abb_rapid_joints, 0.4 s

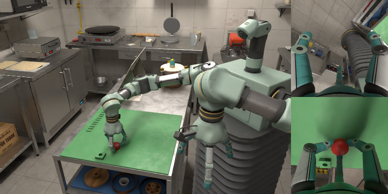R joints 72 43 -70 82 -144 117 67, 562 -308 24, 0 0 -100, -34 94 0, 38, tips 0 -25 146, 24 15 146, -24 14 146. L joints 116 40 -90 91 -119 134 -65, 493 229 303, 0 0 -100, 35 -94 0, 142, tips 0 82 146, 71 -41 147, -71 -41 147. Torso joints 379. Base. Camera 883 589 779, -43 -77 -46, -86 50 -3
T_ROB_R: MoveAbsJ [72.0,43.1,-69.9,81.9,-143.6,117.2,66.6], vmax, fine, tool0;
T_ROB_R: g_MoveTo 38.4;
T_ROB_R: Set_thumb [0.0,-25.5,146.0];
T_ROB_R: Set_index [23.9,14.6,146.1];
T_ROB_R: Set_middle [-24.3,14.2,145.8];
T_ROB_L: MoveAbsJ [116.5,39.8,-90.4,91.3,-118.9,133.8,-64.9], vmax, fine, tool0;
T_ROB_L: g_MoveTo 142.1;
T_ROB_L: Set_thumb [0.0,82.1,146.2];
T_ROB_L: Set_index [70.5,-40.6,146.5];
T_ROB_L: Set_middle [-70.9,-41.1,146.5];
Set_torso [378.7];
Set_base [0.0,0.0,0.0];

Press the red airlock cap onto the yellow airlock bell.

T_ROB_R: MoveAbsJ [80.8,47.9,-71.8,88.1,-141.2,125.9,64.3], vmax, fine, tool0;
T_ROB_R: g_MoveTo 23.6;
T_ROB_R: Set_thumb [0.0,-2.7,135.7];
T_ROB_R: Set_index [-4.3,-2.4,129.7];
T_ROB_R: Set_middle [3.3,-1.7,130.2];
T_ROB_L: MoveAbsJ [116.5,39.9,-90.4,91.5,-118.9,133.8,-64.8], vmax, fine, tool0;
T_ROB_L: Set_index [70.1,-40.5,146.8];
T_ROB_L: Set_middle [-70.1,-40.6,146.7];
Set_base [0.1,0.2,0.0];
